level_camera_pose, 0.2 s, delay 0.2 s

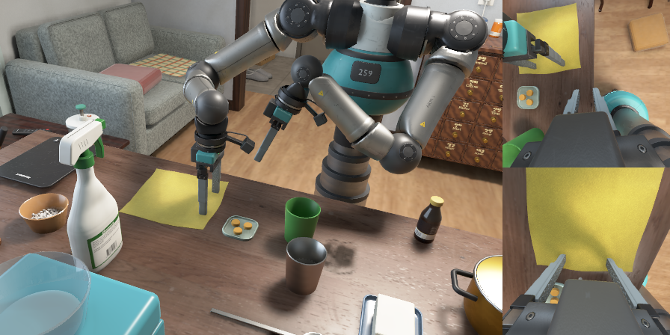R -63 549 767, -1 100 0, 24 0 97, 80. L 52 474 859, -37 93 3, 23 6 97, 26. Camera 1292, 3 51 86, 100 -6 0
R484637442499600500524500597080 L513618465463593503523506597026

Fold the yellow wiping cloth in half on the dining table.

R478627443504599515523484596030 L510620464461592503523507597025
